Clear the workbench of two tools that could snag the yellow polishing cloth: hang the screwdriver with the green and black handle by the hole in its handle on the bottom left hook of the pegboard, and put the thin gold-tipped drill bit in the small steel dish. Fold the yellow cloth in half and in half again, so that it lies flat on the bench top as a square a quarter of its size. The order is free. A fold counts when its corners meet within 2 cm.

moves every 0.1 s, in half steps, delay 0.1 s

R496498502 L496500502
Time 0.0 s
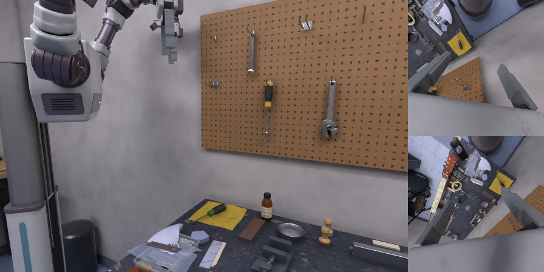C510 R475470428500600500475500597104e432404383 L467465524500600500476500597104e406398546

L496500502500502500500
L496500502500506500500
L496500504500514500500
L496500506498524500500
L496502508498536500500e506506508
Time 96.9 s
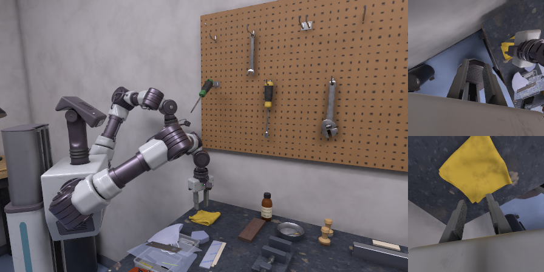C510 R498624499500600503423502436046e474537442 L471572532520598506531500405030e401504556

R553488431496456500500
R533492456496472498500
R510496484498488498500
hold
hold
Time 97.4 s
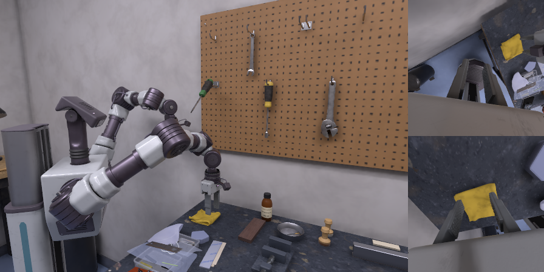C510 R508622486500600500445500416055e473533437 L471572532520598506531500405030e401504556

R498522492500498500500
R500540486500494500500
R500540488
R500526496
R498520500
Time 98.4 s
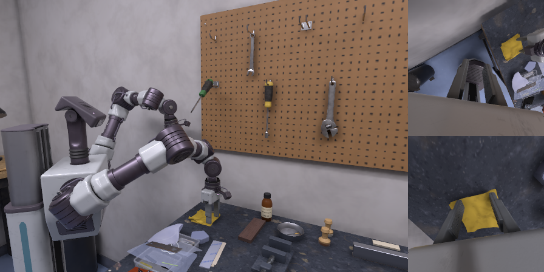C510 R509631485500600499448500415054e476538435 L471572532520598506531500405030e401504557

hold
hold
R498476498
R498448498500500500536
R498430496
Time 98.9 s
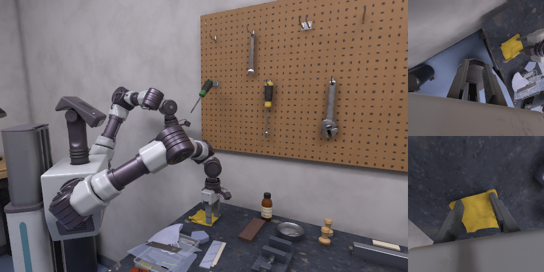C510 R509630484500600500448500415055e476538435 L471572532520598506531500405030e401504556

R496426486
R496426464
R497426442
R495428428e469454452
R493430424
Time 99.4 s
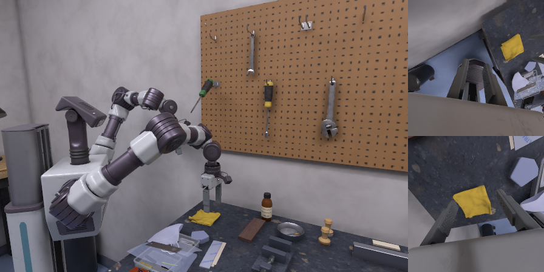C510 R508611478501600500448500415090e470527429 L471572532520598506531500405030e401504557

R493430424
R493432424
R495432424
R495436430
R495458458
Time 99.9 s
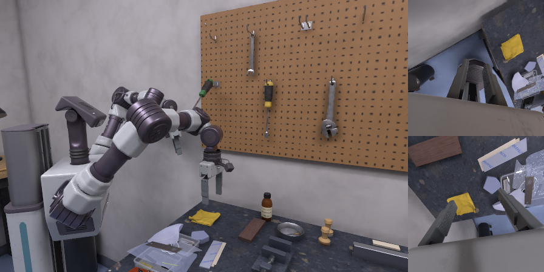C510 R507593458501600500448500415091e460517416 L471572532520598506531500405030e401504557

R496484484
hold
hold
hold
hold
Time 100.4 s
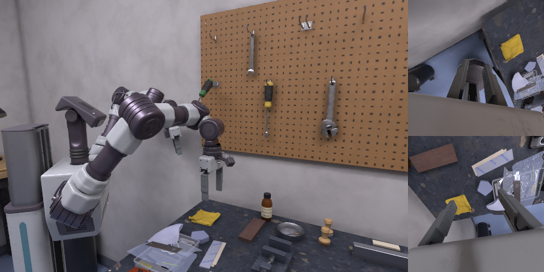C510 R507588453500600500448500415091e457514414 L471572532520598506531500405030e401504557

E502491
E509468
E518436
E525410
E528401
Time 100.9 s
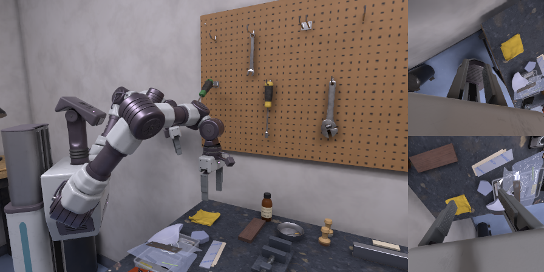C510 R507588453500600500448500415091e457514414 L471572532520598506531500405030e401504557

E524413
E516443
hold
hold
hold
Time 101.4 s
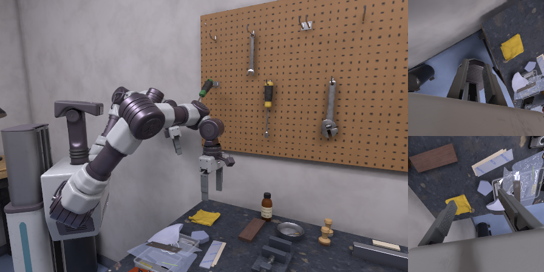C510 R507588453500600500448500415091e457514414 L471572532520598506531500405030e401504557

hold
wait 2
E499502
E494519
E487548
E478579
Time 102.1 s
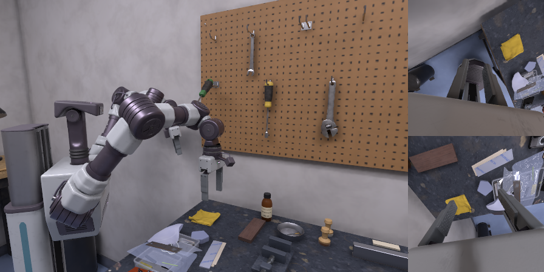C510 R507588453500600500448500415091e457514414 L471572532520598506531500405030e401504557

E473597
E473595
E480572
hold
hold
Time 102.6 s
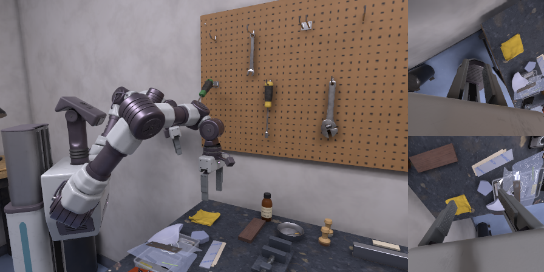C510 R507588453500600500448500415091e457514414 L471572532520598506531500405030e401504557

hold
hold
hold
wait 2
R488524538500498500514
R477548576
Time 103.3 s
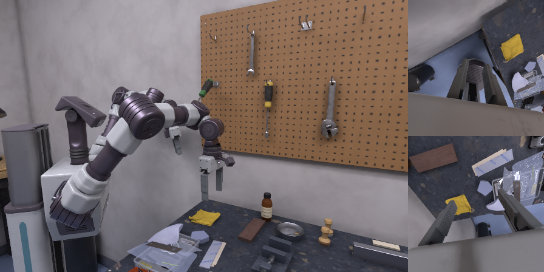C510 R507589453500600500448500415091e457514414 L471572532520598506531500405030e401504557

R473562596
R471560596e529528552
R471560594e527528558
R471558592
R471560594502498500500
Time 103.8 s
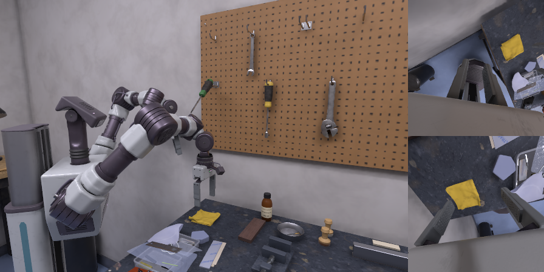C510 R500605477500600499448499414104e464521425 L471572532520598506531500405030e401504556

R473560592
R477558576
R481556558
R488554530
R494548506
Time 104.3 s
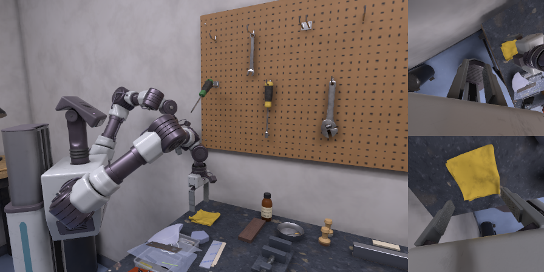C510 R494620497500600499449499414104e470530441 L471572532520598506531500405030e401504557

R494536490
R492524486
R494518490
R496518494
hold
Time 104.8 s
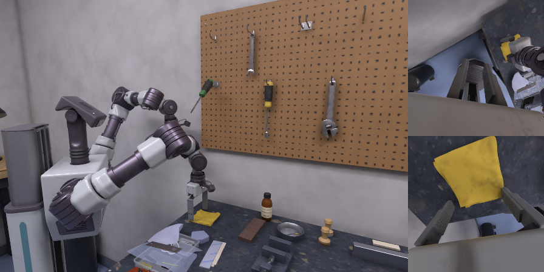C510 R493629496500600500449500414104e473535441 L471572532520598506531500405030e401504557

R500504498
hold
hold
hold
R500474498e486480502
R500444498e476466500
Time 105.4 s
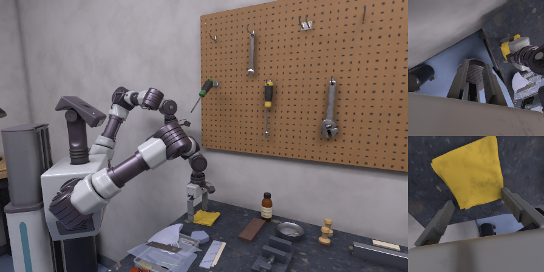C510 R493629496500600499449499414104e474536441 L471572532520598506531500405030e401504557

R500426494
R502428482
R514432460
R525434438
R529436424
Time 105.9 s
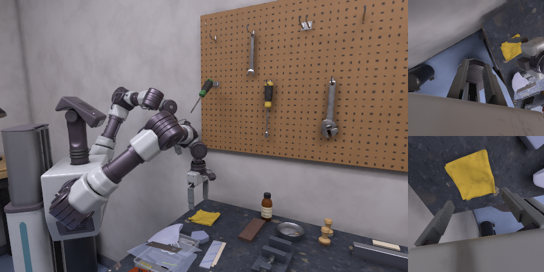C510 R495613492500600500449500414104e468527437 L471572532520598506531500405030e401505556

R529438418
R529442418
R529442420
R529442420e472470476
R527444424498500500500
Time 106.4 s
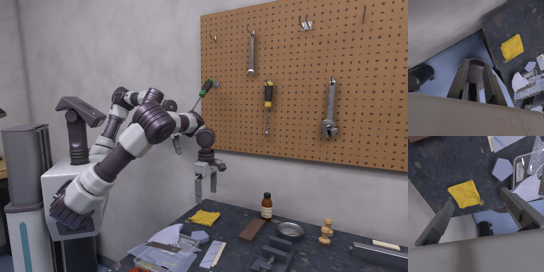C510 R503598472500600500449500414104e462519423 L471572532520598506531500405030e401505556

R515464452
hold
hold
hold
hold
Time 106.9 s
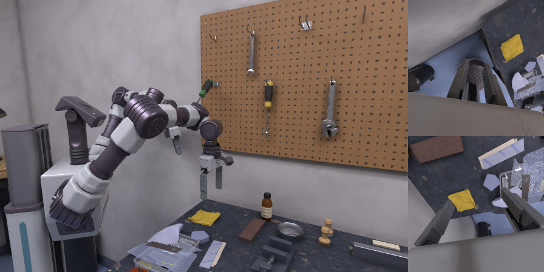C510 R507590462500600500449500414104e458515421 L471572532520598506531500405030e401504557

hold
hold
hold
hold
hold
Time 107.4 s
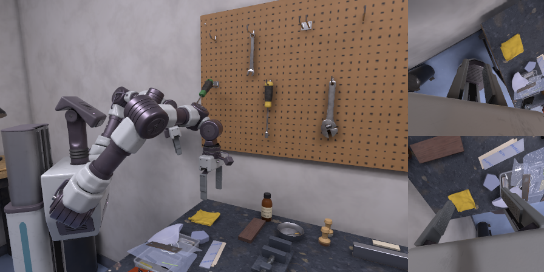C510 R507590462500600499449500414104e458515421 L471572532520598506531500405030e401504557

hold
hold
hold
hold
hold
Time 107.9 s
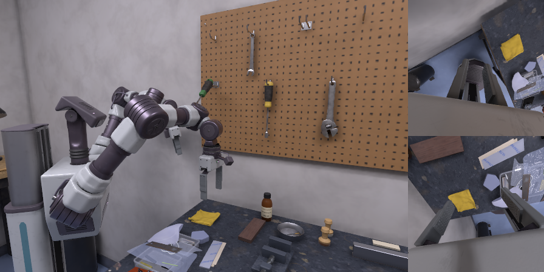C510 R507590462500600499449500414104e458515421 L471572532520598506531500405030e401504557

done
